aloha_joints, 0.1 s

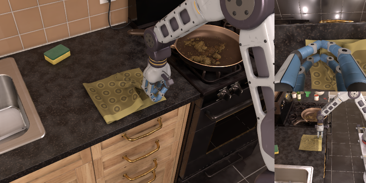R joints -3 29 108 -1 43 -87, 809 24 32, 0 -1 -100, 0 100 -1, 0, tips 19 -2 146, 18 6 148, -18 6 147, -18 -7 148. Torso joints 403. Base. Camera 196 469 772, 62 -37 -69, -50 -87 2
[-0.049, 0.505, 1.892, -0.009, 0.744, -1.515, 0.00, 0.019, -0.002, 0.146, 0.018, 0.006, 0.148, -0.018, 0.006, 0.147, -0.018, -0.007, 0.148, 0.403, 0.000, 0.000, 0.000]

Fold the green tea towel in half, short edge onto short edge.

[-0.036, 0.505, 1.894, -0.010, 0.743, -1.527, 0.00, 0.019, 0.029, 0.123, 0.018, -0.040, 0.110, -0.018, -0.039, 0.110, -0.018, 0.040, 0.109, 0.403, 0.000, 0.000, 0.000]
